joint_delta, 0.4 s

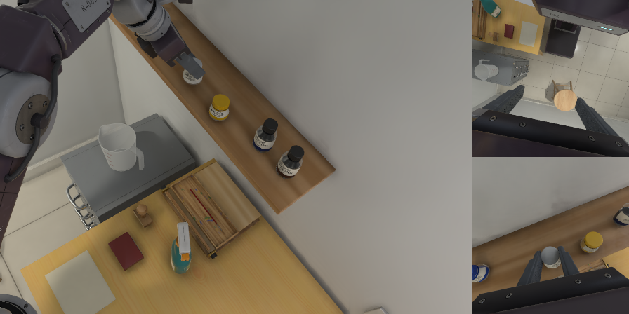R joints 54 42 53 -28 62 -126, 310 -719 471, -10 -57 -82, -98 18 0, 34. L joints -38 42 23 0 115 38, 400 -77 551, 0 0 -100, 0 100 0, 110. Torso joints 768. Camera -116 -376 981, 32 -45 -83, -62 -77 18

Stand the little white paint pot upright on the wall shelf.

R500500539489465522466 L500499502500499500500
